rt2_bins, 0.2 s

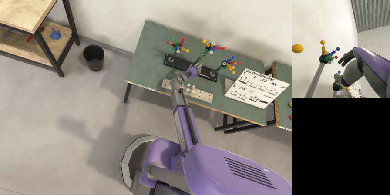R 774 56 975, 88 -46 -13, 0 -28 96, 33, tips 15 23 122, 24 72 123, 6 71 123, -9 31 79, -18 32 70. Base. Camera -45 424 1960, 38 -7 -92, 31 -93 20

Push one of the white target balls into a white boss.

0 122 122 121 140 153 129 164 128 128 128 128 128 128 128 128 128 128 128 128 128 128 128 128 128 128
